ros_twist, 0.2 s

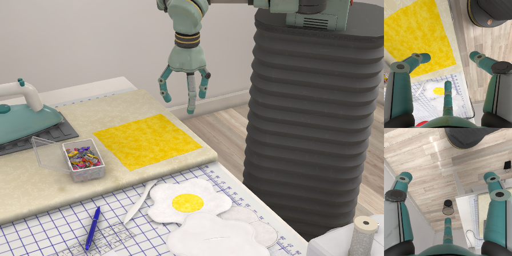R 452 4 267, 0 0 -100, 0 100 0, 142, tips 0 -82 147, 71 41 147, -71 41 147. L 298 517 131, 0 0 -100, -53 -85 0, 83, tips 0 55 147, 41 -23 147, -41 -23 147. Camera -40 1793 797, 21 -84 -49, -97 -26 3

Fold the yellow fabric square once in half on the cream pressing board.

right_twist: {linear: {x: 0.000, y: 0.000, z: 0.000}, angular: {x: 0.00, y: 0.00, z: 0.00}}
right_gripper: {position: 0.142}
right_thumb: {thumb_x: 0.000, thumb_y: 0.000, thumb_z: 0.000}
right_index: {index_x: 0.000, index_y: 0.000, index_z: 0.000}
right_middle: {middle_x: 0.000, middle_y: 0.000, middle_z: 0.000}
left_twist: {linear: {x: -0.094, y: 0.039, z: -0.089}, angular: {x: -0.02, y: -0.01, z: -0.49}}
left_gripper: {position: 0.064}
left_thumb: {thumb_x: 0.000, thumb_y: -0.023, thumb_z: 0.000}
left_index: {index_x: -0.035, index_y: 0.017, index_z: 0.000}
left_middle: {middle_x: 0.035, middle_y: 0.017, middle_z: 0.000}
